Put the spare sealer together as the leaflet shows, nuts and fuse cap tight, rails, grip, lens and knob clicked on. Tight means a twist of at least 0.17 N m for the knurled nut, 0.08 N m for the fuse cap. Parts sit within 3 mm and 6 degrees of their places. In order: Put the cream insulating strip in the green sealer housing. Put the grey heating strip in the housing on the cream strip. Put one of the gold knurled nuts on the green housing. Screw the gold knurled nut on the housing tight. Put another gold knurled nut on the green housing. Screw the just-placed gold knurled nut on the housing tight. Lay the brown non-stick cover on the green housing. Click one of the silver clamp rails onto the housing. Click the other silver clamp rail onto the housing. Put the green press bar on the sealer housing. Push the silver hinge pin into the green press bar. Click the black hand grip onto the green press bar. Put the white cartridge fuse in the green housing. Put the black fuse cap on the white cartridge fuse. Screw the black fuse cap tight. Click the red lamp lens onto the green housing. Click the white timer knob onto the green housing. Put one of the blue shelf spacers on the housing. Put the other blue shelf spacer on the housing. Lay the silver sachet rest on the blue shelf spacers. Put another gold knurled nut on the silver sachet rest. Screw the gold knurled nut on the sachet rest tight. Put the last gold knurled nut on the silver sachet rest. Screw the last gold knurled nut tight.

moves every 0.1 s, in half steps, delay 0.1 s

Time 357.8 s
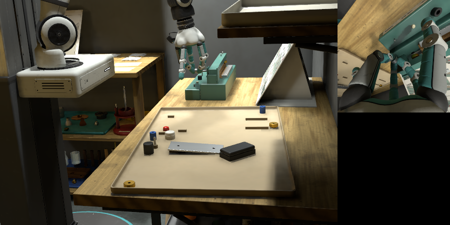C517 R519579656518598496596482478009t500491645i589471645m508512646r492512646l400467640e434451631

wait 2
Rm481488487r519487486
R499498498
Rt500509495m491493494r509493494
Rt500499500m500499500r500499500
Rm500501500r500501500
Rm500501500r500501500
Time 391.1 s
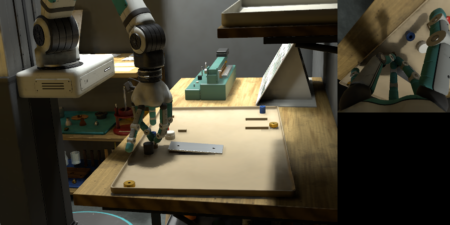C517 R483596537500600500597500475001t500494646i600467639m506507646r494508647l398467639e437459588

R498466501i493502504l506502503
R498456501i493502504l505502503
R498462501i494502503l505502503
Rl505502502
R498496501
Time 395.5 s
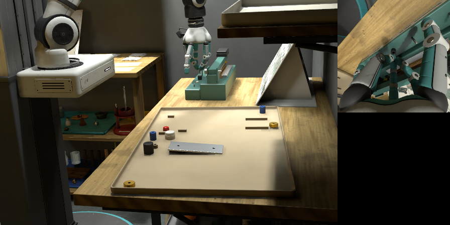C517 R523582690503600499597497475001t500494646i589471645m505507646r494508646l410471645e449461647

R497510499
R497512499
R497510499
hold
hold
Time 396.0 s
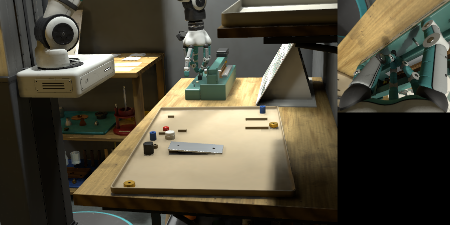C517 R522585690503600499597497475001t500494646i589471645m505507646r494508646l410471645e450462647

hold
R499508498
R499516498t499516489m488488489r514486487
R497512499
hold
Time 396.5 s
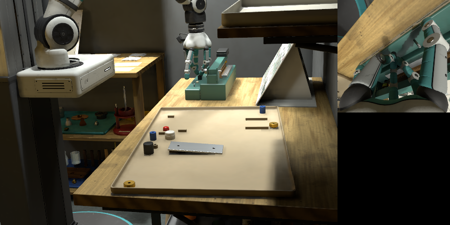C517 R523587689503600499597497475001t500494646i589471645m505507646r494508646l410471645e451463648

hold
hold
Rt499508495m494494495r507493494
Rt500500501m500499500r500499500
Rt500499500m500501500r500501500
Rm500501500r500501500
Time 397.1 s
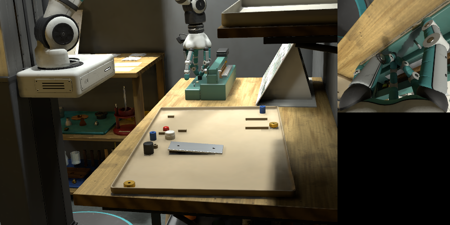C517 R522588690503600499597497475003t500492647i589471645m506508647r493508647l410471645e451463648

Rt500500498m500501499r500501499
Rt500499499i502500499m500501499r500501499l498499499
Rt500494499i503499499m502504499r497504499l497499499
Rt500490500i512496493m504506500r496506500l487496493
Rt500493500i513496492r497505500l484495490
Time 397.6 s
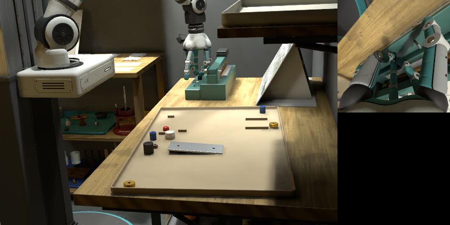C517 R522588690503600499597497475012t500487646i593470643m508511646r491512646l406470643e451463648

Rt500496501i513496492m502502501r499502501l485495490
Rt500500501i511497492r501499501l489496491
Ri509497493l492497494
Ri507497494m499499500r501499500
Ri505498496l497499497
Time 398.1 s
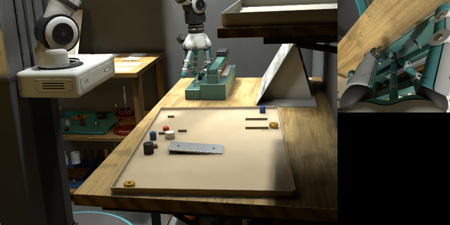C517 R522588690503600499597497475017t500484647i610464632m510514647r490514647l388464630e451463648

hold
R497492499i501500499
R499478498
R499470498
R497468499
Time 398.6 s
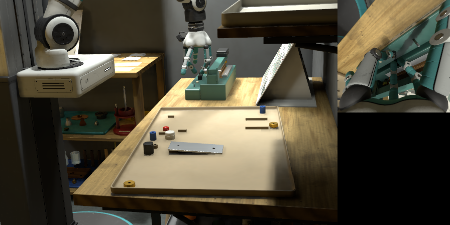C517 R523585690503600499597497475017t500484647i612464630m510513647r490513647l388464629e451462647

R497476499
hold
hold
R497498499
hold
R496482495t500497500m502503500r498502500
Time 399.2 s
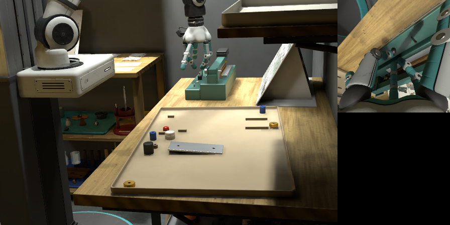C517 R523581690503600499597497475017t500484647i612463629m510513647r490513647l388464629e449461646

R496454491t500493500m504506500r496505500
R490442463499502498500t500491500m506508500r494507500
R479450422499504498500t500493500
R470472389500508500500r497504500
R466494374500508500500
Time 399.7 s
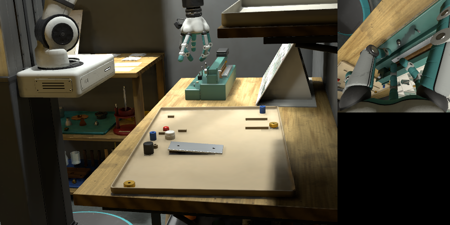C517 R519570678504600499596496473034t500475647i612463629m515520646r485520647l388464629e439453637

R464508368499508498500
R464512368497508499500
R464512368497508499500
R464512368497510499500
R463512366497510499500
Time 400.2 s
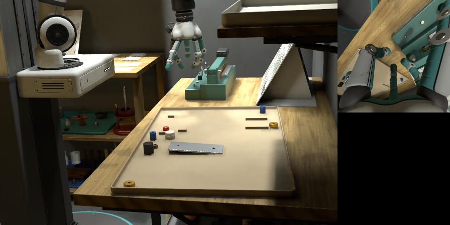C517 R511573646505600499594495467036t500474647i612463629m516521647r485521647l388464629e428449627

R463512366498508501500
R464510368497508499500
R466510367497508499500
R465512366497508499500
R465512366497510499500
